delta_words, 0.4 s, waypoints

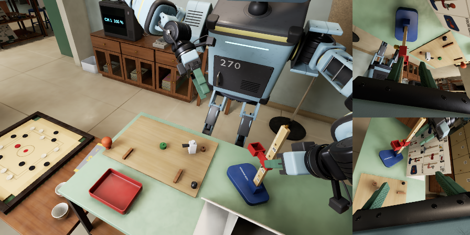R 101 315 512, 43 66 -62, -11 -64 -76, 110. L 290 410 318, -16 81 57, -98 -9 -15, 38. Base. Camera 638, 3 63 77, 100 -4 0

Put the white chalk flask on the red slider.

R left 1 L left 64 up 33 away 52 tipnear 9 cw 25 tipleft 2 B500500500
